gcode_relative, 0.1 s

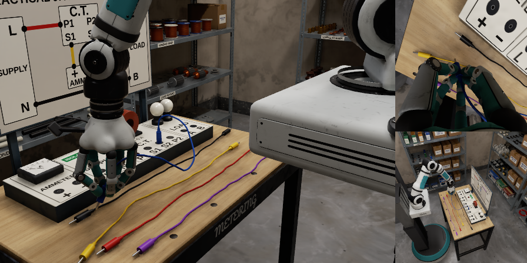R 451 254 878, 2 5 -100, -24 -97 -5, 6, tips 0 -23 143, 11 -4 146, 4 4 143, -4 4 144, -9 -5 146. Base. Camera -137 677 1267, 61 -71 -36, -76 -65 -1

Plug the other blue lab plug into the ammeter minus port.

G91 G1 X16.8 Y1.5 Z9.9 A-3.9 B1.4 C-2.3 S19.0
M100 (thumb) 0.0 -1.2 1.0
